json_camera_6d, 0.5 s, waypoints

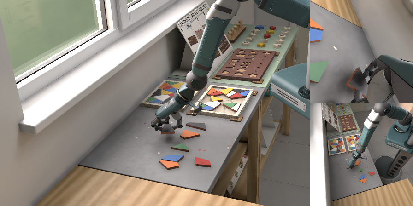R 48 102 1683, 6 79 61, -99 10 -3, 21, tips 16 22 106, 17 72 107, 6 44 67. Base. Camera 866, -8 -89 -44
{"arm": {"position": [0.048, 0.102, 1.683], "rotation": [0.081, 0.608, -0.790, -0.995, 0.099, -0.025], "gripper": 0.021, "thumb": [0.016, 0.022, 0.106], "index": [0.017, 0.072, 0.107], "middle": [0.006, 0.044, 0.067]}, "base": [0.000, 0.000, 0.000]}

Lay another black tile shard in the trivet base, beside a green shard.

{"arm": {"position": [0.207, 0.033, 1.789], "rotation": [-0.197, 0.644, -0.739, -0.971, -0.021, 0.239], "gripper": 0.017, "thumb": [0.016, 0.024, 0.105], "index": [0.017, 0.069, 0.107], "middle": [0.006, 0.044, 0.067]}, "base": [0.000, 0.000, 0.000]}
